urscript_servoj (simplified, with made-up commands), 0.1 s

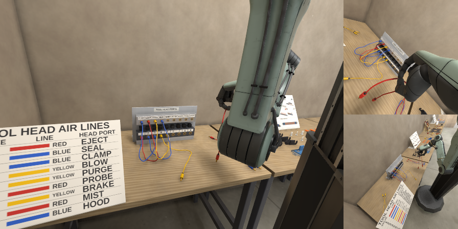R joints 103 -11 138 47 -106 -55, 170 -305 307, 14 -9 -99, 89 -44 16, 0, tips 23 46 129, 28 62 131, 8 54 76, -14 52 67. Torso joints 830. Base. Camera 104 386 491, 41 -85 -32, -89 -45 6
servoj([1.8048, -0.1889, 2.4078, 0.8195, -1.8524, -0.9613])
rq_move(255)
set_thumb([0.023, 0.046, 0.129])
set_index([0.028, 0.062, 0.131])
set_middle([0.008, 0.054, 0.076])
set_ring([-0.014, 0.052, 0.067])
set_torso([0.830])
set_base([0.000, 0.000, 0.0000])

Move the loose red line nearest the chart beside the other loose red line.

servoj([1.7382, -0.2082, 2.3443, 0.7450, -1.7834, -0.9712])
set_thumb([0.023, 0.054, 0.125])
set_index([0.027, 0.054, 0.126])
